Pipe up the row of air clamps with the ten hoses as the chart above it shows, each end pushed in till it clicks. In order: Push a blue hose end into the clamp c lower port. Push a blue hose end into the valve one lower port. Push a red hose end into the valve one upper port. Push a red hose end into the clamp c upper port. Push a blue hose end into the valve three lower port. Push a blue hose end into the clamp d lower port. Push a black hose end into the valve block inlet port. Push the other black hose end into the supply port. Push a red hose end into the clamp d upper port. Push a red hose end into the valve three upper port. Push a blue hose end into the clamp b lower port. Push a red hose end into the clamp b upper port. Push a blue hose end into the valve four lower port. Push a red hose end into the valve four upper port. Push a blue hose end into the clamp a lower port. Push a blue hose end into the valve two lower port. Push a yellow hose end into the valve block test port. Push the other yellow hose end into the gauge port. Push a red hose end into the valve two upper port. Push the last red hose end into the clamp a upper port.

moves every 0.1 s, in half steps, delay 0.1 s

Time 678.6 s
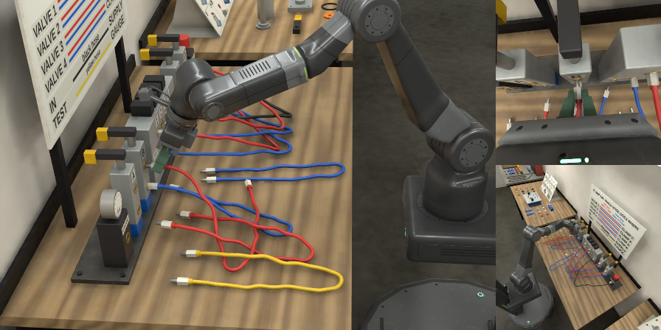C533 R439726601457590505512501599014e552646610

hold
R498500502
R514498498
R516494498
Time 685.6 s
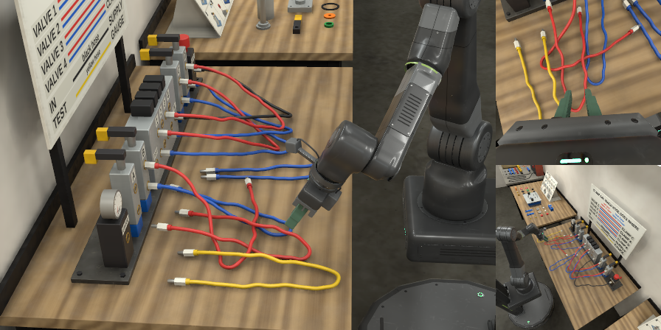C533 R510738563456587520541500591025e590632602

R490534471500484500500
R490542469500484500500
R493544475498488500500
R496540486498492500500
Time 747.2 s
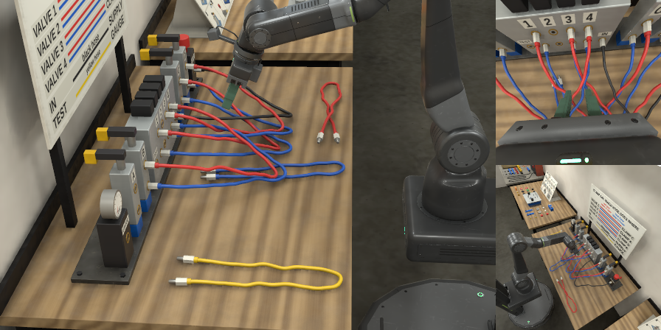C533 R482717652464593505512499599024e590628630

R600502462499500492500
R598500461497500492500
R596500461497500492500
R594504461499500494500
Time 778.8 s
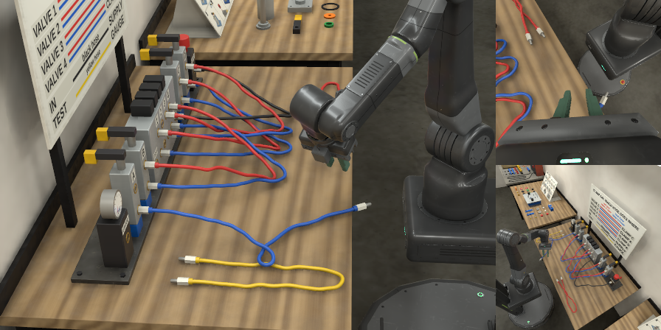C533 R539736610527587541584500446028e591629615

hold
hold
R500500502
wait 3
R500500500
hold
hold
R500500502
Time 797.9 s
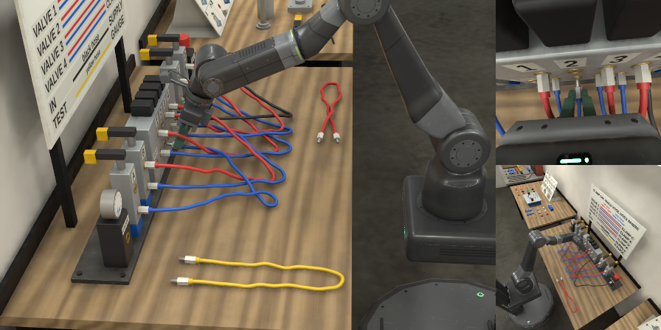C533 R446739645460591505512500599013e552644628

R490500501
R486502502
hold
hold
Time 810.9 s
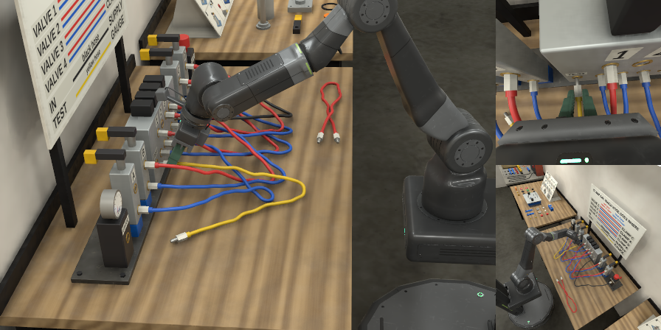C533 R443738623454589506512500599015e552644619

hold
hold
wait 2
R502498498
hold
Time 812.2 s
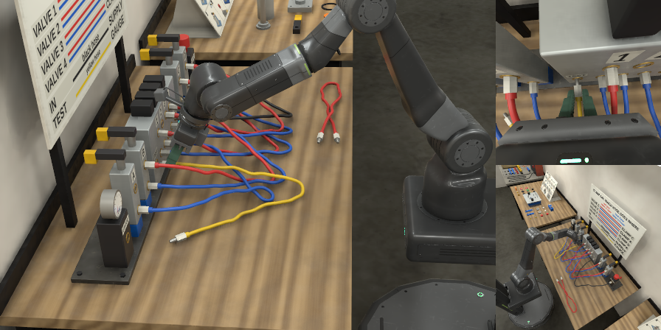C533 R442738624454589506513499599015e551645619

R478498503
R480498503
R482498502
R486498502
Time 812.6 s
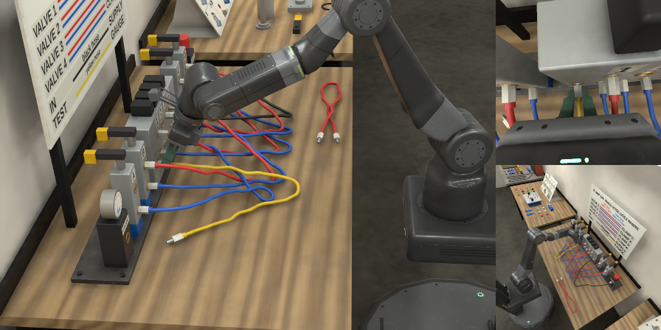C533 R439738624455589506513500599015e549646619

hold
hold
R500498500
R508496497
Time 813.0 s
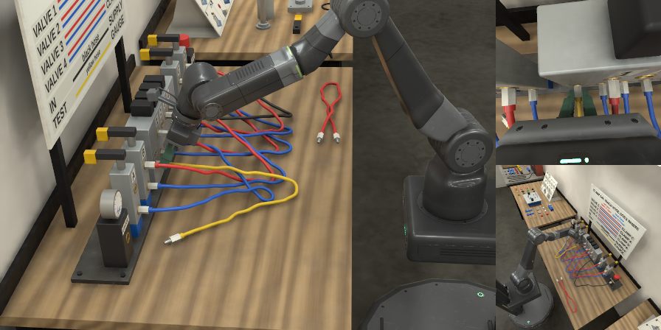C533 R439738624455589506512500599015e549646619

R510496497
R510496497500500500514
R508496499498500500510
hold
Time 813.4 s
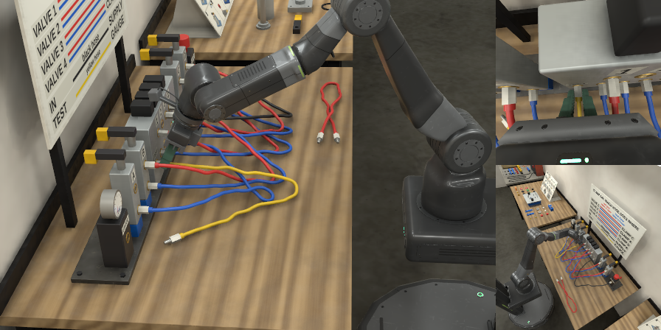C533 R439738624454588506513499599018e550645619

hold
R502498500
R508488499
R516474498
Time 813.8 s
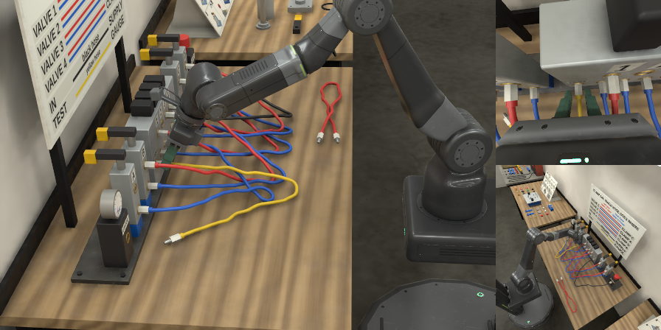C533 R440738623454588506513500599025e551645619

R524454495500498500500
R528438486500494500500
R527428462500482500504
R520426437500470500500
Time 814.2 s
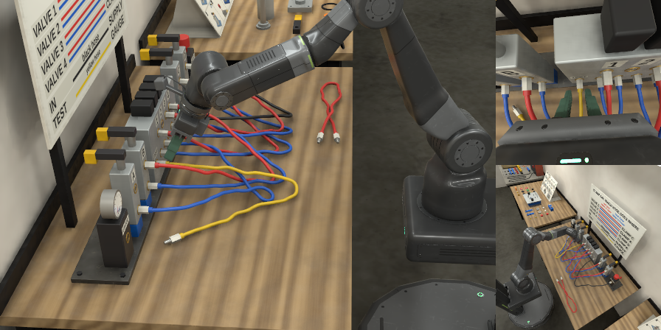C533 R444729622453588505510500599025e557641619

R512440410500458502500
R510462392500450502500
R508492382500448502497
R509518384498448502500
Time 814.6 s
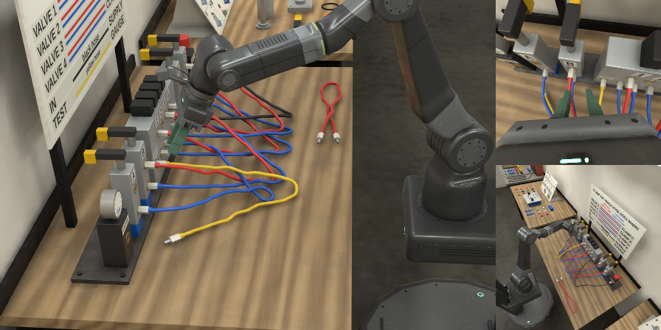C533 R448716601453588489477500597029e563638615

R510544396498452500500
R511560414498460500500
R510566438498470500500
R507556459498480502500
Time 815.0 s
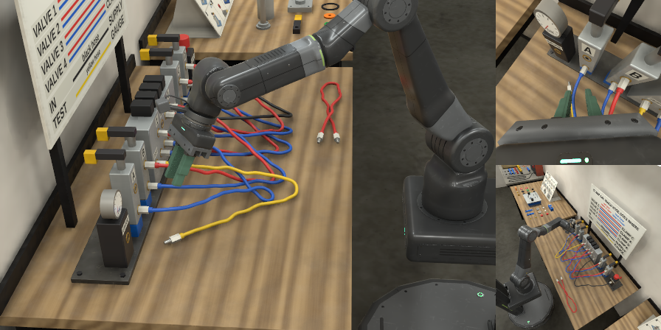C533 R450727579459587474447500585026e558642610

R505540475498486502500
R504526483500492500500
R501514494500496500500
R502506498
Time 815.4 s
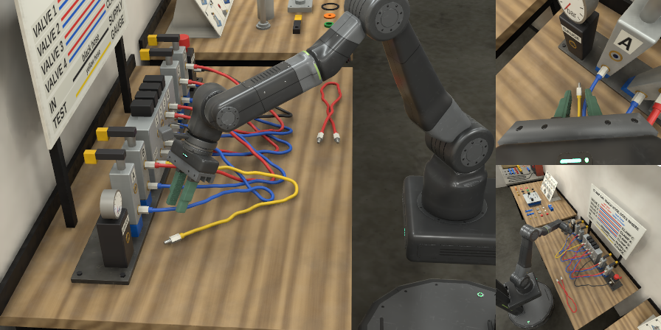C533 R450735574461587471440500580026e556644608

hold
hold
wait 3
R503496504
hold
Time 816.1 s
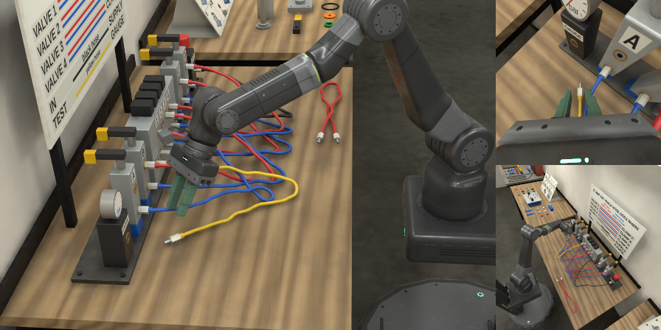C533 R450736574461587470439500579026e556644608

hold
hold
R503506494500510500503
R506516485498520500500
R510530483498516502500
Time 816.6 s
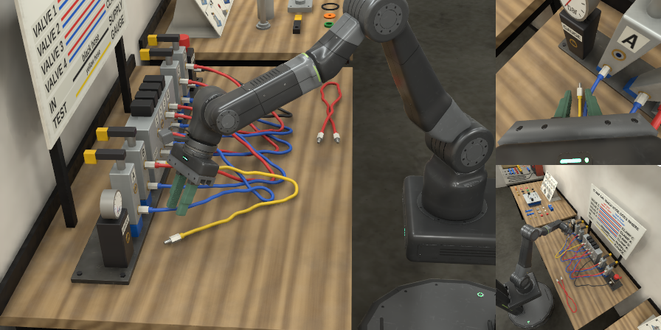C533 R450737573460587472443500582026e556644606

R510540487500506502496
R505546495500500500500
R499542504
R490528517
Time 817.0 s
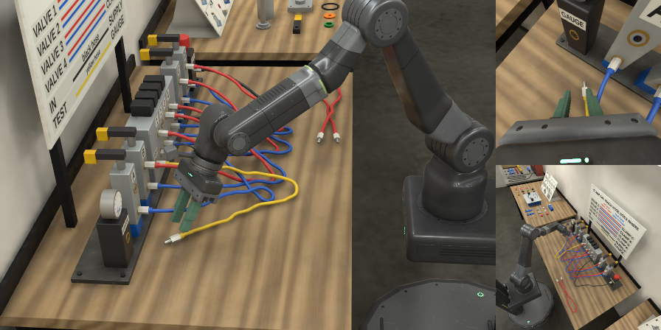C533 R452746571458587474447500585024e553647604

R487518524
R491518519
R497520508
R500522502
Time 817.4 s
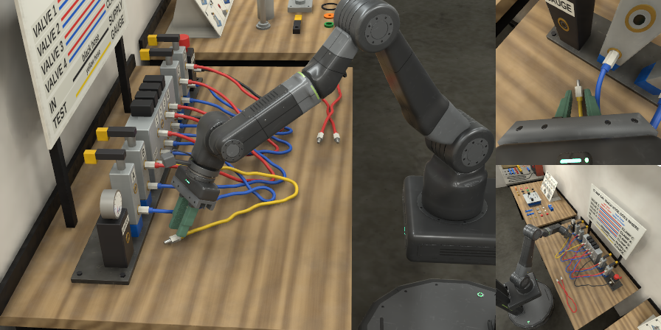C533 R449750574458587474447500585023e550649605

R502520502
R504512501
R504504501
hold
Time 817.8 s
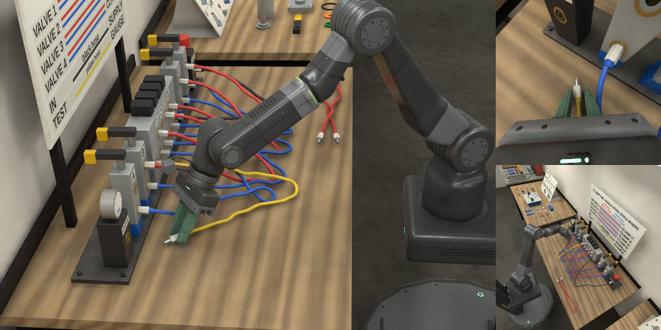C533 R449754574458587474447500585024e549649604

R502502502500500500476
hold
R502500502
hold
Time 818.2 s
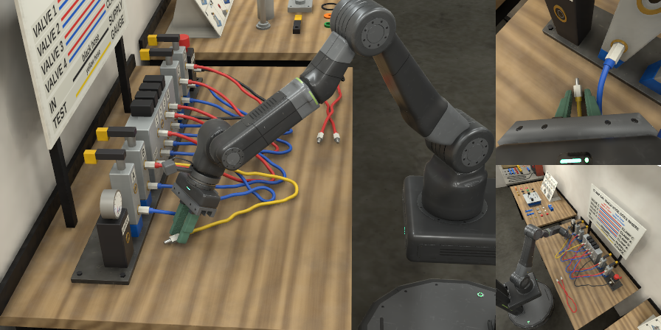C533 R449754574457587474447499585013e549649604

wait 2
R502498500
R505486495
R511472490
R514458486
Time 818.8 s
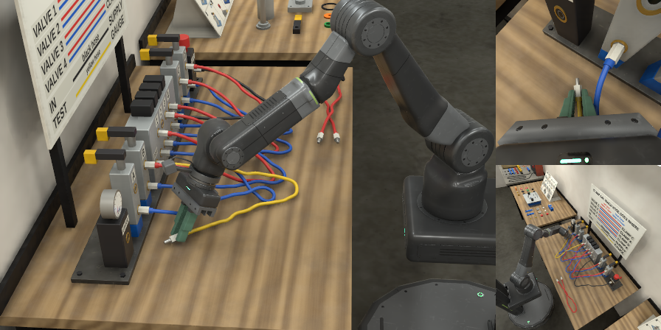C533 R450753574458587474447500585013e550649604

R514452484
R510458487
R509472491
R503484494
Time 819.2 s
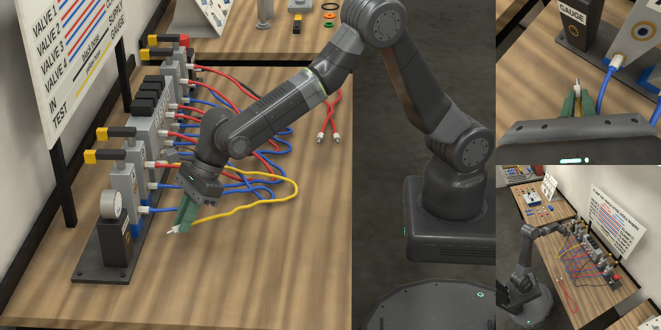C533 R452744571458587474447500585013e555646604

hold
R502496500
hold
hold
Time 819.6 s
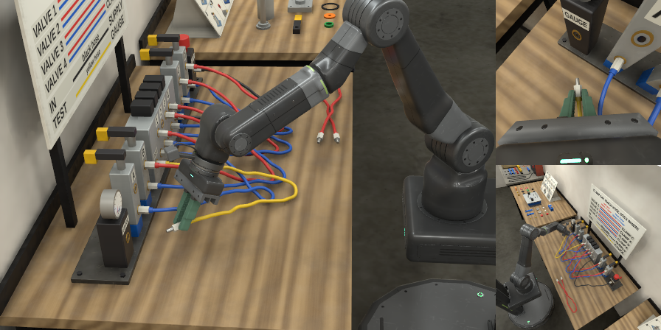C533 R452743570458587474447500585013e555645604

hold
R500498498500506500500
R495496493500514500500
R492492483500524500500
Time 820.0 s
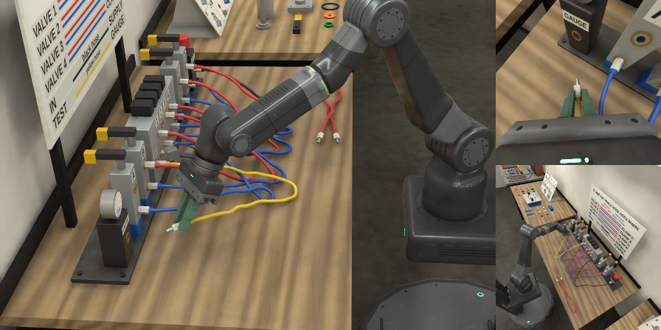C533 R452742569457587476451500587013e555645603

R487490476498532502500
R484488470498540502500
R483486466500548502500
R483486464500552502500
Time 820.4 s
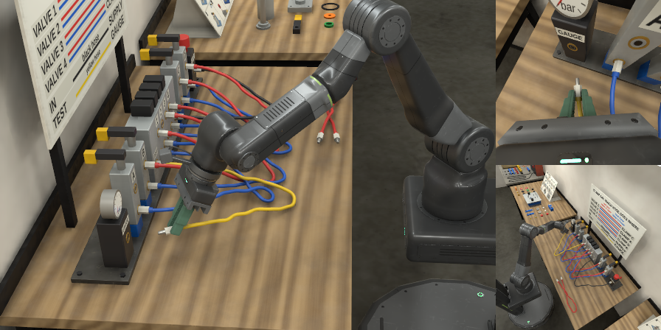C533 R448740562451587489478500598013e555648597

R481486466500550502500
R472488473498542502500
R465490479498532502500
R466496488500518500500
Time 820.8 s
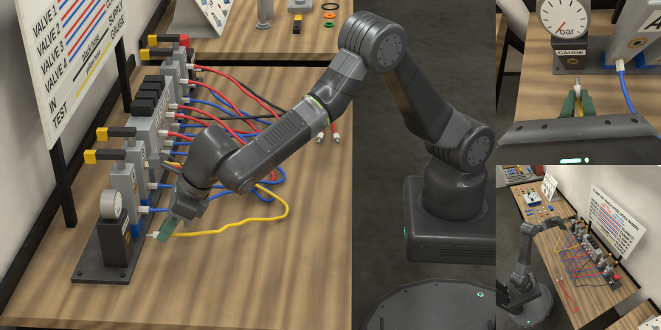C533 R442738556449586505509500600013e550655589

R475500497500508500500
R486500502
R494498503
hold
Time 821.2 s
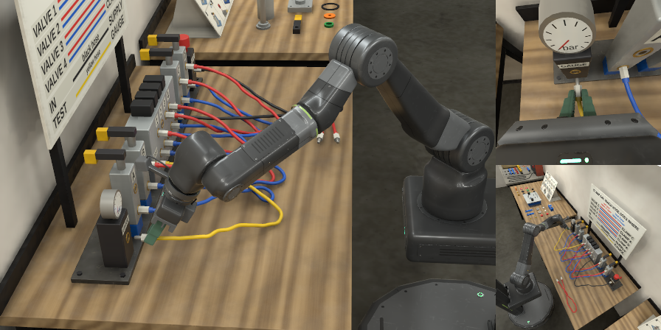C533 R438739555449586507512500599013e547658587

hold
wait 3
R496496501
R490496499500500502500
R488496500
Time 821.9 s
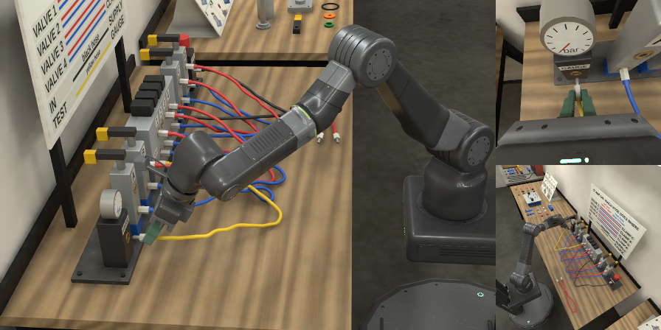C533 R437738555449586507512500599013e546659587

R490496501
R490498503
R490500501
R494500501
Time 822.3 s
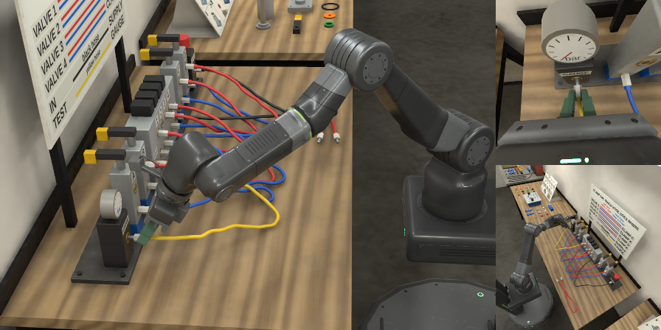C533 R434738555449586507512500599013e545660587

hold
hold
hold
R494498503
R488498504
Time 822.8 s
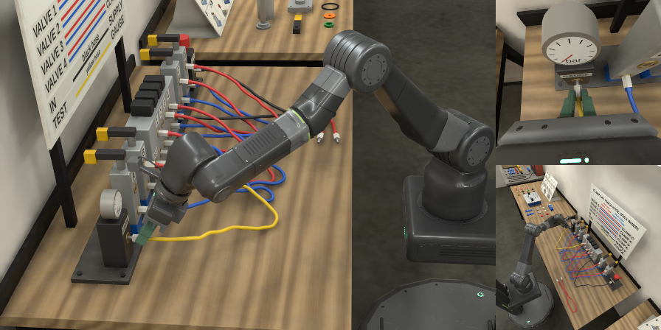C533 R434738555449586507512500599013e544661586

R482500504
R478500505
R476500505
R476500505
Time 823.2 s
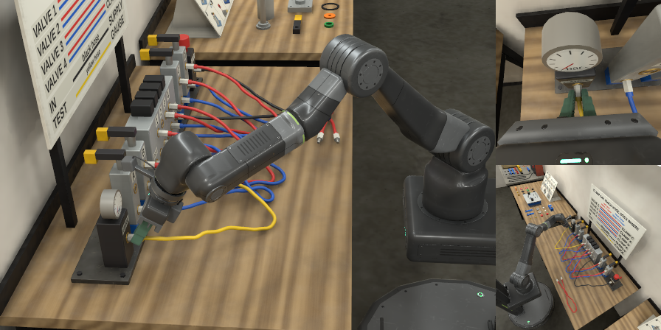C533 R431738555450586507512499599013e542663586

R480500505
hold
hold
R492502501
R502502500
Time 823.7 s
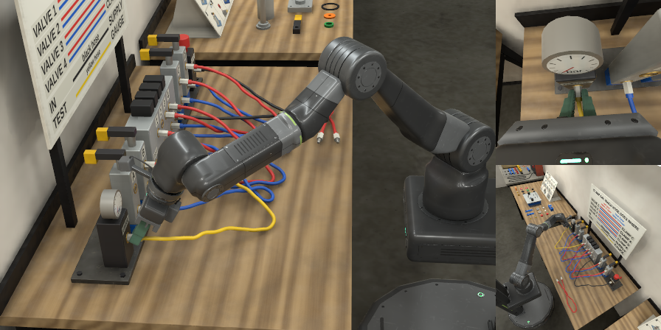C533 R431738556451587507513499599013e542663586

R504502499
R502502502498500502514
R500502502500500500512
hold
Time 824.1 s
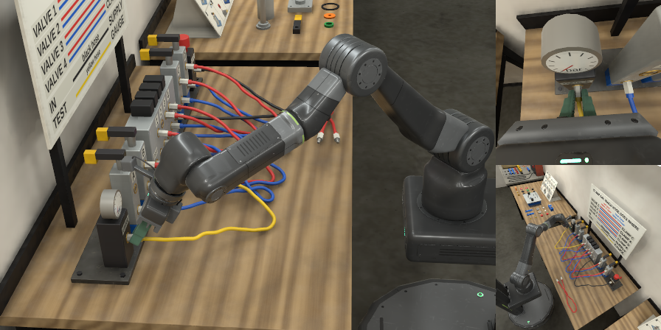C533 R431739556448585506512500599013e542662586

hold
R504494501
R510484501
R516474500
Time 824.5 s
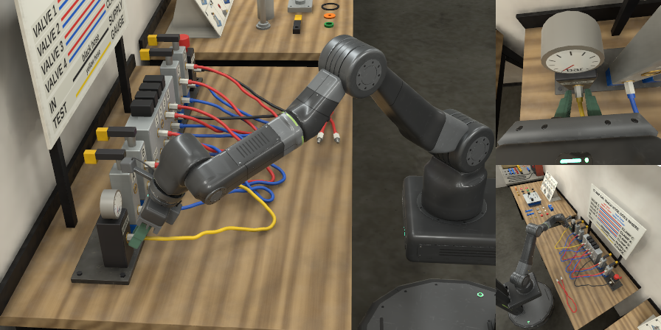C533 R431739555449586507512500599025e543662586

R525458503
R534444510498496500500
R546436530498490500500
R558436553500484500504
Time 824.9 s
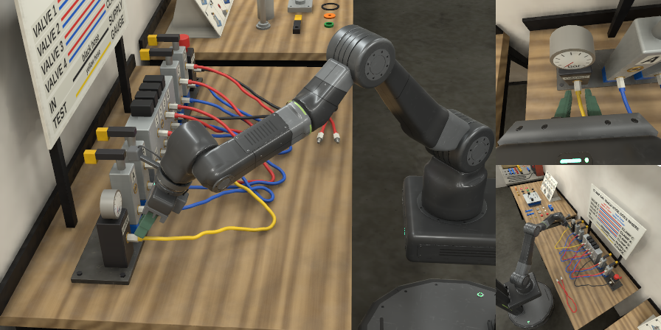C533 R437729556448586505510500599025e551653591

R562444568500480500500
R563456578500476498500
R566470582500474498497
R568480582502474498500
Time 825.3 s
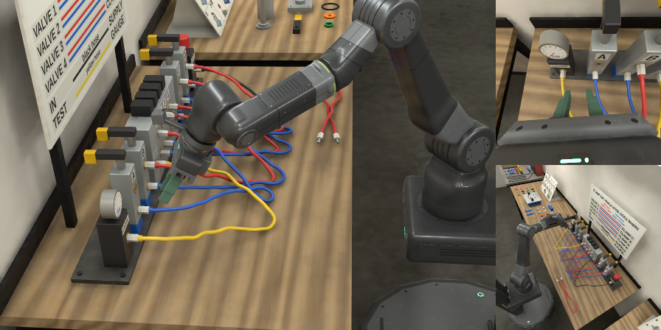C533 R448720569448586498497500600029e561643601

R572490581502474500500
R572498583500472500500
R574496585500472498500
R574494583500474498500
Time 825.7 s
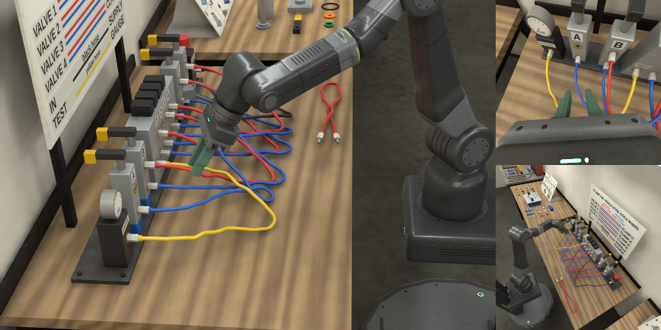C533 R464717589450586486474500597026e579632617

R573494579502474498500
R571496577502472498500
R571498579502472498500
R572500585500474498500
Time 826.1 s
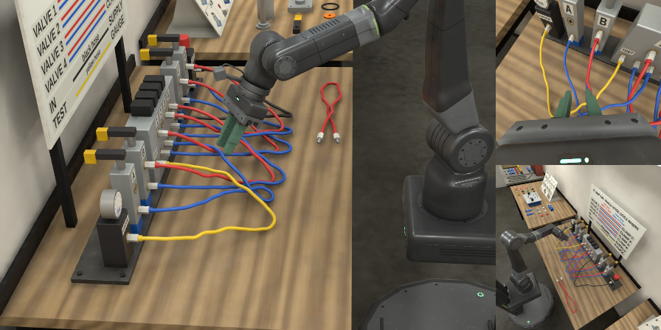C533 R478717604454586478457500590026e589629624

R572498587500474498500
R575498589502472500500
R573500589502472500500
R570502587502472498500
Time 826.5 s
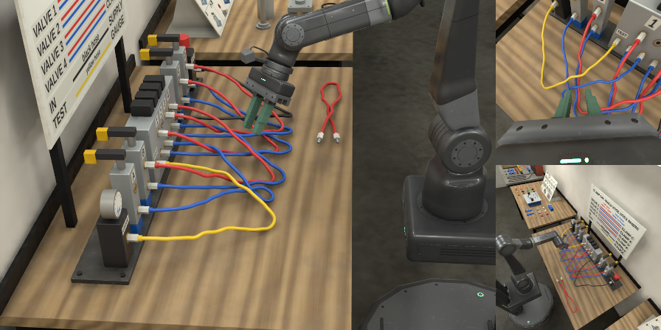C533 R495716625460586468438500579026e603627630

R570502587502472498500
R570504587502472498500
R570504585502474498500
R568508584502474498500
